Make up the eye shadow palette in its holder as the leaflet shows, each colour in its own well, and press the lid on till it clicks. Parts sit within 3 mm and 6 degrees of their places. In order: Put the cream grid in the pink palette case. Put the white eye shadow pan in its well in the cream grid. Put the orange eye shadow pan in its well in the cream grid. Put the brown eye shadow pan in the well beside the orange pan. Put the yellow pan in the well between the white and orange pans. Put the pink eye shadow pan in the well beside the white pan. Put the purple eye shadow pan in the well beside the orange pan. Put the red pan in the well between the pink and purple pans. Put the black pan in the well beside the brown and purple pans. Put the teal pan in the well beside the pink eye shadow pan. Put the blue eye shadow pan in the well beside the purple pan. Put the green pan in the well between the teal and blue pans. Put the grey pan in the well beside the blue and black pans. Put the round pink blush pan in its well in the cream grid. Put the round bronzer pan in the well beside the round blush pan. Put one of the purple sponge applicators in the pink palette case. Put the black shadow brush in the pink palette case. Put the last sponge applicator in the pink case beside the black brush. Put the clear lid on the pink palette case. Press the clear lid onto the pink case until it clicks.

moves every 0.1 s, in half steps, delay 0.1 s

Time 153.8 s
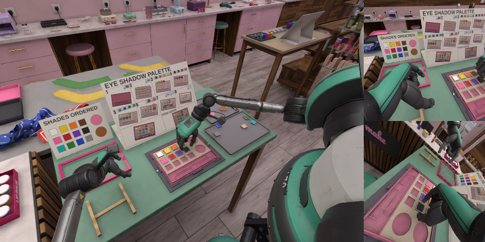C541 R512655389500600500417500444018t515524625i515570626m507544574r490540566l479539560e612605389 L455637349546582535560501420045t515494624i515413626m506456574r490460566l478461559e472584233

R545494523500518500500
R557498529500524500500
R569498538500528500500
R580498544500532500500
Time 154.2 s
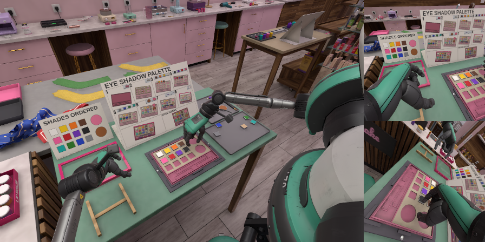C541 R520653393500600500411500454018t515524625i515570626m507544575r490540566l479539560e622599390 L455637349546582535560501420045t515494624i515413626m506456574r490460566l478461559e472584233

R583498547500534500500
R581498546498534499500e572442483
R579500546498536499500e566474464
R583500547500536500500
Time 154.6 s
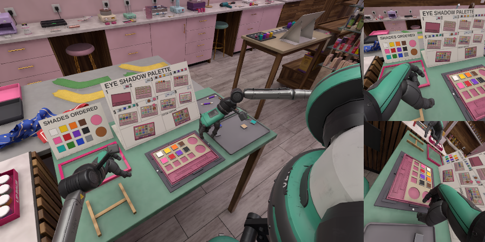C541 R535653402499600501404499474018t515524625i515570626m507544575r490540566l479539560e638586389 L455637349546582535560501420045t515494624i515413626m506456574r490460566l478461559e472584233

R585502548501536498500
R587500548501536498500t500499500
R587502546499536497500
R587502546499536497500e534526429
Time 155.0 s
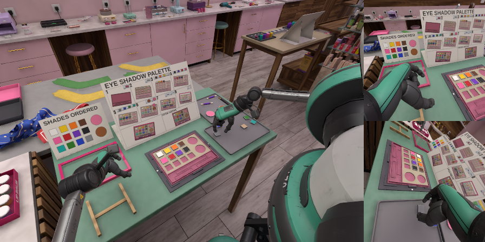C541 R553652413498600500400498502018t515524625i515570626m507544575r490540566l479539560e651588376 L455637349546582535560501420045t515494624i515413626m506456574r490460566l478461559e472584233

R587502546499536497500e525534430
R587502546501536498500i500501500e519532435
R586504546501536498500e508538437
R584502545499536497500e503530446
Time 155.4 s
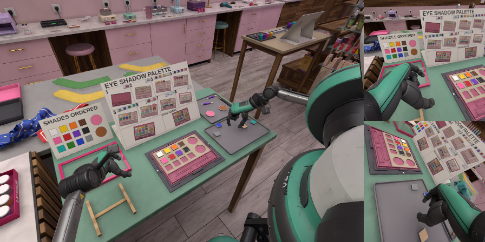C541 R571652423499600500404499528019t515523625i515570626m507544575r490540566l479539560e657593362 L455637349546582535560501420045t515494624i515413626m506456574r490460566l478461559e472584233

R579502541499534497500
R573504539499530497500
R566502535500528500500
R559502530500524500500
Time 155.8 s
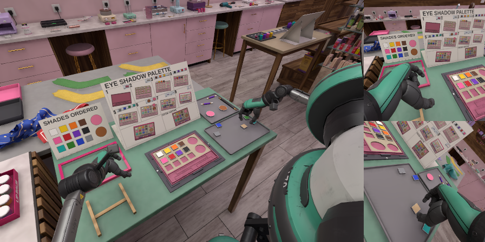C541 R588652432500600500413500550019t515523625i515571626m507544575r490540566l479539560e658597353 L455637349546582535560501420045t515494624i515413626m506456574r490460566l478461559e472584233

R549504524501520498500
R540506519501516498500
R525514513500512500500
R512522507500506500500
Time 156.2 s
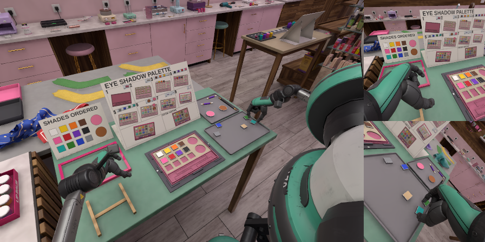C541 R598653437500600500421500561019t515523625i515571626m507544575r490540566l479539560e659598350 L455637349546582535560501420045t515494624i515413626m506456574r490460566l478461559e472584233

R504522501
R501516498
hold
R500504500
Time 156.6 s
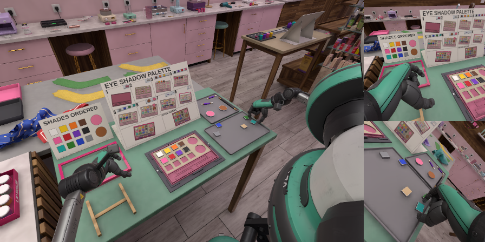C541 R600657438500600500423500564019t515523625i515571626m507544575r490540566l479539560e658599350 L455637349546582535560501420045t515494624i515413626m506456574r490460566l478461559e472584233

hold
R500500500
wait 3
R500502500
R499504502500498500500
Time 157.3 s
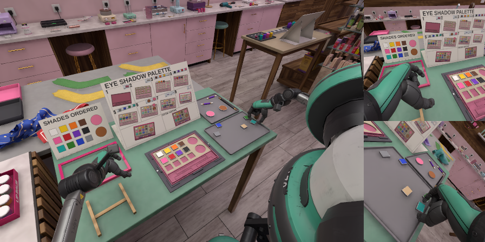C541 R600658438500600500423500564019t515523625i515571626m507544575r490540566l479539560e658599350 L455637349546582535560501420045t515494624i515413626m506456574r490460566l478461559e472584233

R497504503
R497506503500498500500
R499506502
R502506501
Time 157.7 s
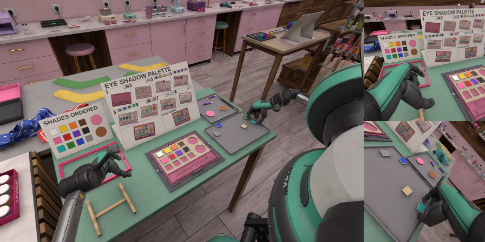C541 R600659438500600500423500563019t515523625i515571626m507544575r490540566l479539560e657599351 L455637349546582535560501420045t515494624i515413626m506456574r490460566l478461559e472584233

R500506500
R500506500
R500506500
R500508500
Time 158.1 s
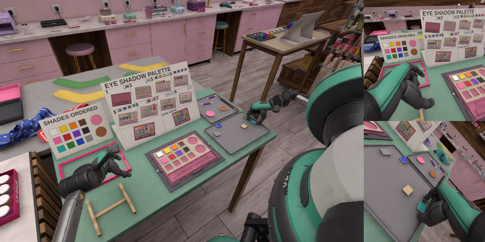C541 R600660438500600500423500563019t515523625i515571626m507544575r490540566l479539560e657600351 L455637349546582535560501420045t515494624i515413626m506456574r490460566l478461559e472584233

R500500500
hold
hold
hold
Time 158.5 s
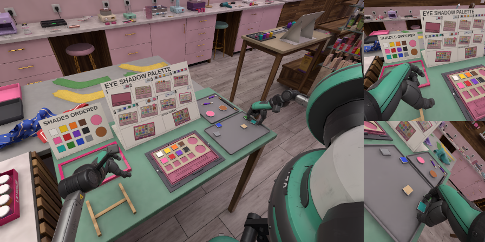C541 R600660438500600500423500563019t515523625i515571626m507544575r490540566l479539560e657600351 L455637349546582535560501420045t515494624i515413626m506456574r490460566l478461559e472584233

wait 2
Rt500505500i500495500
Rt500506500
Rt500506500i500494500
Rt500505500i500494500
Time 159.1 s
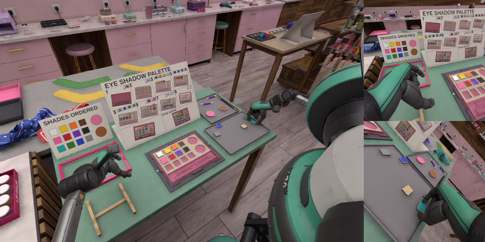C541 R600660438500600500423500563013t515527625i515567626m507544575r490540566l479539560e657600351 L455637349546582535560501420045t515494624i515413626m506456574r490460566l478461559e472584233

Rt500502499i500497499
Rt500506498i501493498m500500498r500500498l500500499
Rm500500497r500500497l501500497
R500496500t500507498m500500497
R500490500m500500497r500500497l501500497
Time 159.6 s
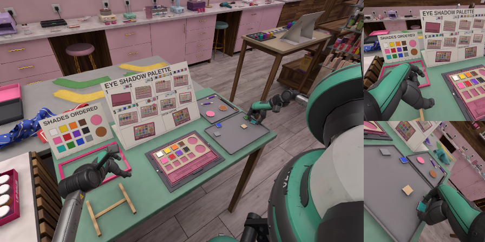C541 R600660438500600500423500563011t515528624i515565626m507544573r490540564l479539558e657600351 L455637349546582535560501420045t515494624i515413626m506456574r490460566l478461559e472584233

R500480500m500500497r500500497
R502470501i501493499m500500497l500501498
R497466497500498500500
R487470489500494500500t501506499m500500497r500501498l500501499
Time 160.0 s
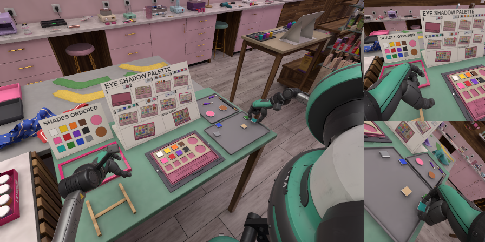C541 R600656438500600500423500563011t515529624i515566626m507544569r490540561l479539555e658599351 L455637349546582535560501420045t515494624i515413626m506456574r490460566l478461559e472584233

R473478480500490500500
R456486469500486500500
R442494460500480500500
R432498452500476500500
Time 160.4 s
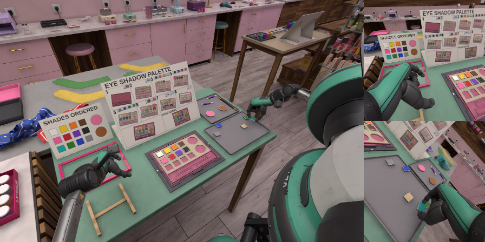C541 R595652435500600500419500558011t515528624i516565626m507544566r490541559l479540554e658598350 L455637349546582535560501420045t515494624i515413626m506456574r490460566l478461559e472584233

R427500450500474500500
R425498449500474500500
R423498449500474500500
R423500447497474501500
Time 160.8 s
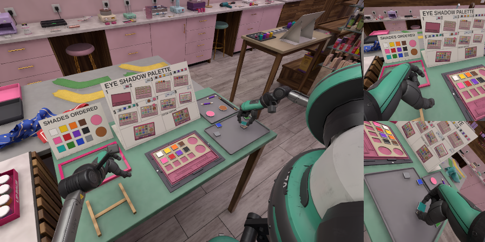C541 R580651425500600501410500543011t515528624i516565626m507544566r490541559l479540554e658598353 L455637349546582535560501420045t515494624i515413626m506456574r490460566l478461559e472584233

R423500447497474501500e488496534
R423498447499474502500e486496538
R425498448500474500500
R425500448500474500500
